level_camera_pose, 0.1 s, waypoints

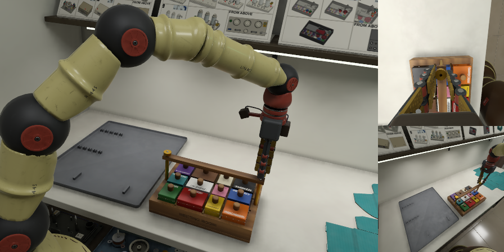R 249 499 736, 0 100 0, -34 0 -94, 23. Base. Camera 1545, 3 45 89, 100 -6 0
R562625434500600500466500406023 B500500500

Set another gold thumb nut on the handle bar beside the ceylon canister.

R562626434500600500466500406000
